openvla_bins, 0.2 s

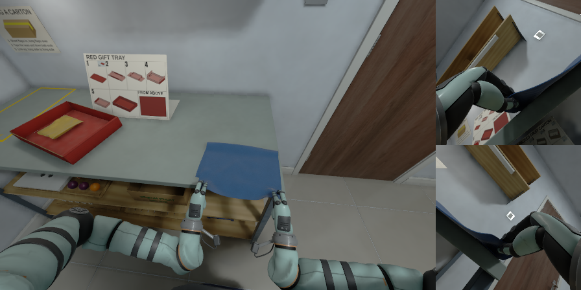R 187 161 539, 13 -42 90, 3 -90 -42, 0, tips 12 29 106, 18 39 105, 3 42 107. L -47 138 568, 13 -42 90, -3 90 43, 0, tips 13 -30 105, 18 -42 105, 4 -42 106. Base. Head 8 36. Camera 1312, -3 -68 -73

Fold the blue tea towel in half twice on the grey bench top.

128 128 128 128 128 128 0 128 128 128 128 128 128 128 128 128 128 128 128 128 128 128 0 128 128 128 128 128 128 128 128 128 128 128 128 128 128
